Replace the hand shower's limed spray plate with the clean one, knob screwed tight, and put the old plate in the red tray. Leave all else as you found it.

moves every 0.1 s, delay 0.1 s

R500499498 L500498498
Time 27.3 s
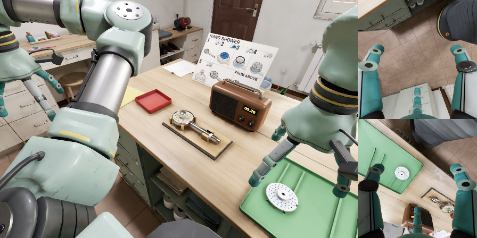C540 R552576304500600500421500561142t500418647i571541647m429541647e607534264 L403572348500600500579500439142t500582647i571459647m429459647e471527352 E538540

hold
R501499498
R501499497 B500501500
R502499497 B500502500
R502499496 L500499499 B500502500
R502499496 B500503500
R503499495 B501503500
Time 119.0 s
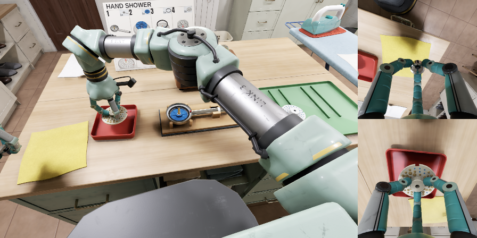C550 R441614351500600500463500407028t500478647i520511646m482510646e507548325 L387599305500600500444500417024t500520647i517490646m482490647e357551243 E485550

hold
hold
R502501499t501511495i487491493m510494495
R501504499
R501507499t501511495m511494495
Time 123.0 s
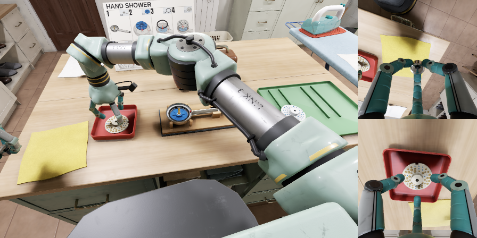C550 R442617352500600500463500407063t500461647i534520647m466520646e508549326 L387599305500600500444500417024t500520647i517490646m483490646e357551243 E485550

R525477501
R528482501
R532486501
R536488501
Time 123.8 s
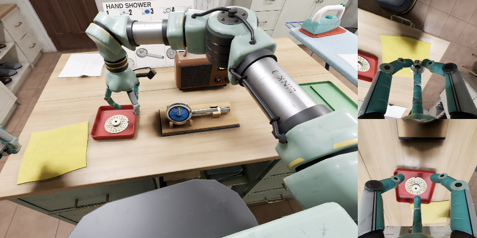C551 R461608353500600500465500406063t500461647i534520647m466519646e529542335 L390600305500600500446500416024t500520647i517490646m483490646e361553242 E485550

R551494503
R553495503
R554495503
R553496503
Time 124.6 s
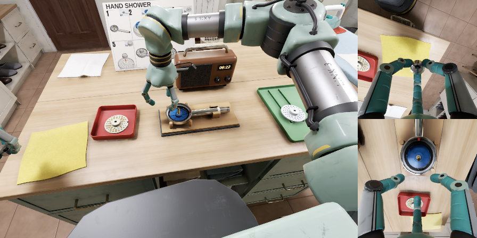C551 R491605356500600500465500406063t500461647i534520647m466519646e559539337 L390600305500600500446500416024t500520647i517490646m483490646e360553242 E485550

R529499501
hold
hold
hold
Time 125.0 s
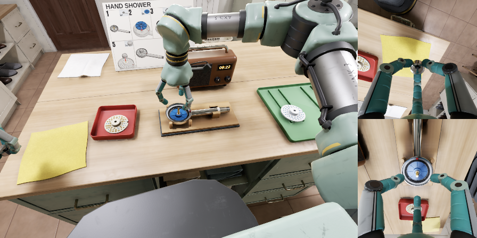C551 R500605357500600500465500406063t500461647i534520647m466519646e568538336 L390600305500600500446500416024t500520647i517490646m483490646e360553242 E485550

hold
R510499500t500503500i497498500m503499500
R520499501t500504499i495497499m505497499
R531499502t500503500i498499500m502499500
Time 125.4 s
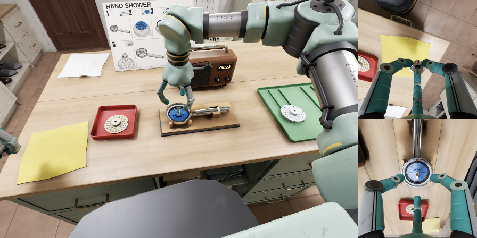C551 R501605357500600500465500406061t500461647i534520647m467519646e568538336 L390600305500600500446500416024t500520647i517490646m483490646e360553242 E485550

R538499502t500505499i494497499m505497499
R542499503t500500501i501500500m499500500
R545499503t500499500
R549499504m498501501
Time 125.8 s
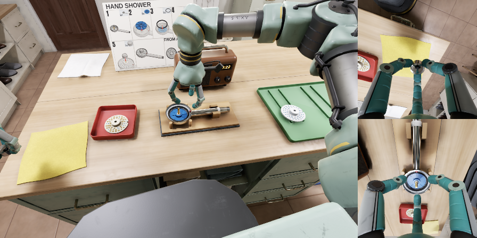C551 R509605358500600500465500406052t500466646i529517646m471517646e577538334 L390600305500600500446500416024t500520647i517490646m483490646e360553242 E485550

R552500503
R555500503
R557500503
R559500504
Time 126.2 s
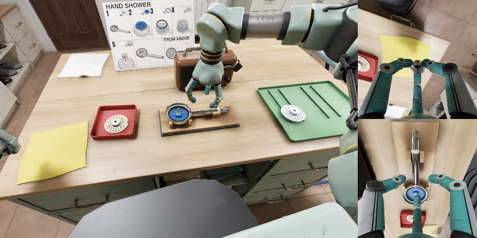C551 R525606359500600500465500406056t500464646i531518646m469518647e590539330 L390600305500600500446500416024t500520647i517490646m483490646e360553242 E485550

R560501504
R561501504
R562501503
R563502503
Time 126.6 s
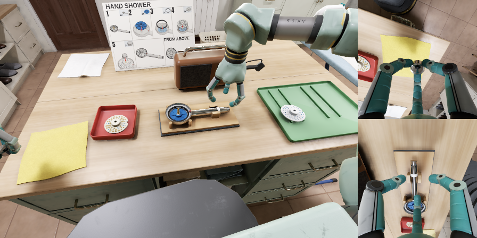C551 R541606361500600500465500406056t500464646i531518646m469518647e602539323 L390600305500600500446500416024t500520647i517490646m483490646e360553242 E485550

R563502503
R563502503
R563502503
R562502503
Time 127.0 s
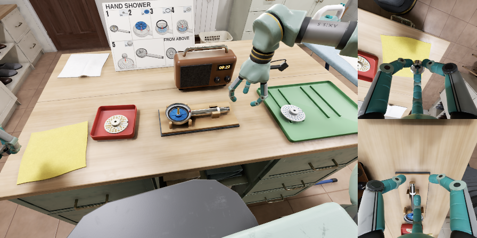C551 R562607362500600500465500406056t500464646i531518646m469518647e614541314 L390600305500600500446500416024t500520647i517490646m483490646e360553242 E485550

R561502502
R560503502
R558505501
R556507501
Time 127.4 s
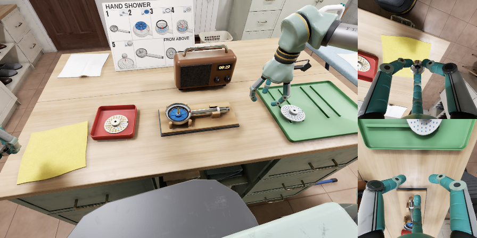C551 R580608363500600500465500406056t500464646i531518646m469518647e622543306 L390600305500600500446500416024t500520647i517490646m483490646e360553242 E485550

R554510501
R550512502
R547514501
R543514501
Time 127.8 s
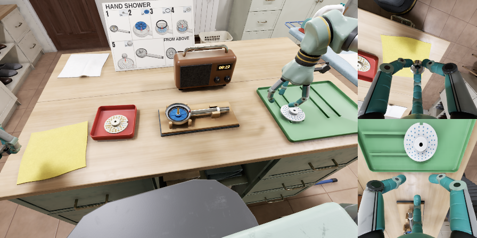C551 R596611364500600500465500406056t500464646i531518646m469518647e627546301 L390600305500600500446500416024t500520647i517490646m483490646e360553242 E485550

R540514500e505502492
R537512500e503501496
R532510500e502501497
R522506500e501504499
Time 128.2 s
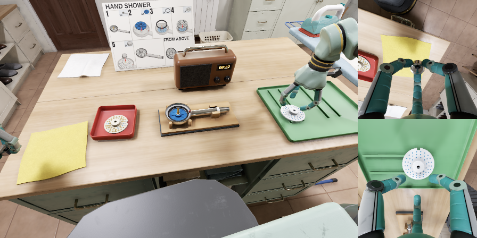C551 R609616365500600500465499406056t500464646i531518646m469518647e629547297 L390600305500600500446500416024t500520647i517490646m483490646e360553242 E485550

Re500504500
R505501499
hold
hold
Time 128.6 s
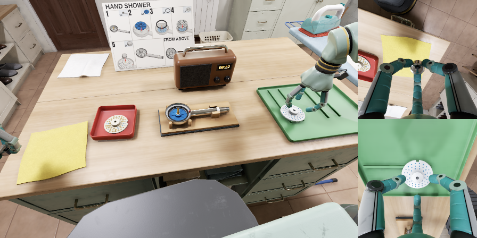C551 R614618365500600500465500406056t500464646i531518646m469518647e629548297 L390600305500600500446500416024t500520647i517490646m483490646e359553242 E485550

hold
hold
hold
R499498499
R498498499
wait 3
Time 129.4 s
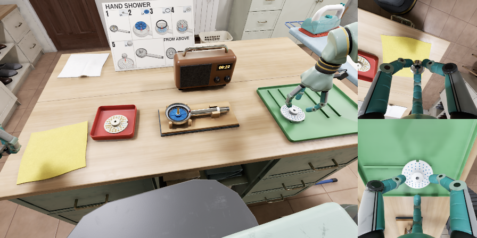C551 R614618365500600500465500406056t500464646i531518646m469518647e629548297 L390600305500600500446500416024t500520647i517490646m483490646e360553243 E485550

hold
R499500498t500505500i496498500m505498500
R499502498
R500505498m505497500
R500506499t500501500i499500500m501499500
R500507499t500504499i495498499m505497498
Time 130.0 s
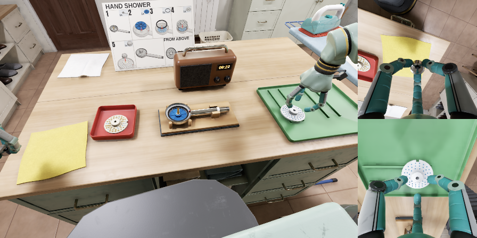C551 R614618365500600500465500406047t500469646i528516646m473516647e629549297 L390600305500600500446500416024t500520647i517490646m483490646e360553243 E485550

R500508499t500502500i498499500m501499500
R500509499t500503499i496498499m505497498
R500509499t500507498i491494497m510494497
R499509499t500499501i500500501m498501501
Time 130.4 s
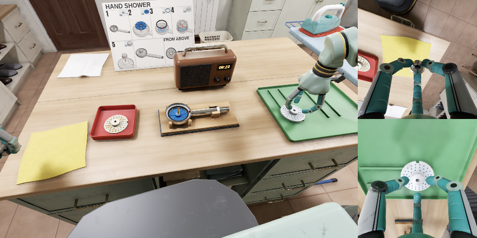C551 R614621365500600500465500406041t500471646i525515646m476514646e629549297 L390600305500600500446500416024t500520647i517490646m483490646e360553242 E485550

R499509499
R500508499 Li489508494
R500508499
R500506499
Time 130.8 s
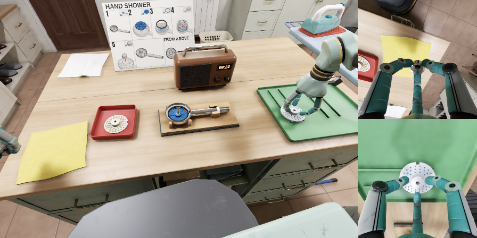C551 R614625365500600500465500406041t500471647i524514646m475514647e629550298 L390600305500600500446500416024t500520647i517490646m483490646e360553242 E485550

R499505499
hold
hold
R500500499
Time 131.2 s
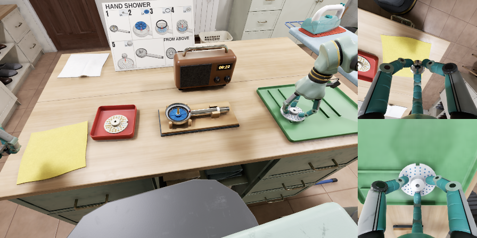C551 R614627365500600500465500406043t500471647i525515647m474515647e629551298 L390600305500600500446500416024t500520647i517491646m483490646e360553242 E485550

hold
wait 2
Rt500506500i496497500m505497500
R501500499
Rt500506500i496497500
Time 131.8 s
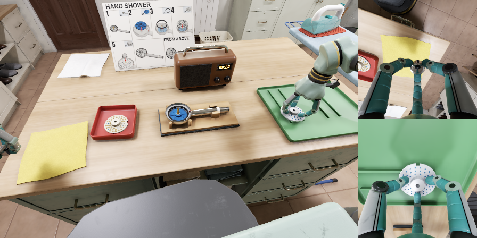C551 R614627365500600500465500406038t500473647i523513647m476514647e629551298 L390600305500600500446500416024t500520647i517491646m483490646e360553243 E485550

Rt500506500i495497500m505497500
R501500498t500506500i499500500m505497500
Rt500500499m505497500
Rt500503499i497498499m502499499
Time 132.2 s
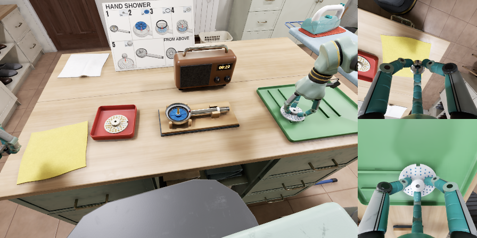C551 R615627366500600500465500406030t500478648i521513647m481511647e629551298 L390600305500600500446500416024t500520647i517491646m483490646e360553243 E485550

Rt500508497i490493496m507496496
Rt500513495i484490493m513493493
Rt500516493i482489491m517491491
Li489506495m510508495
Rt500514494
Ri483488491
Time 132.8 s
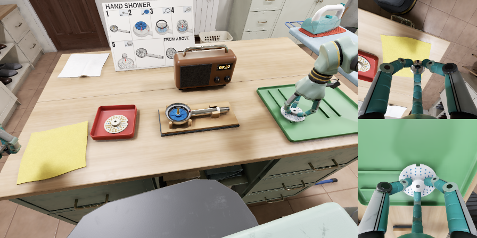C551 R615627365500600500465500406027t500479647i520513647m482510646e629551298 L390600305500600500446500416024t500520647i517491646m482490646e360553243 E485550

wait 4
R500499499
R500498499
R500496499 Li490508495m511507495
R500494499t500512495i486489493m514493494
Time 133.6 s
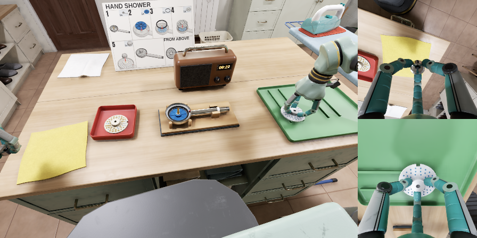C551 R615627365500600500465500406027t500479647i520513647m483510646e629551298 L390600305500600500446500416024t500520647i517490646m482491646e360553243 E485550

R500491499t500510496i488490494m511495495
R499488498
R496483498
R493478498
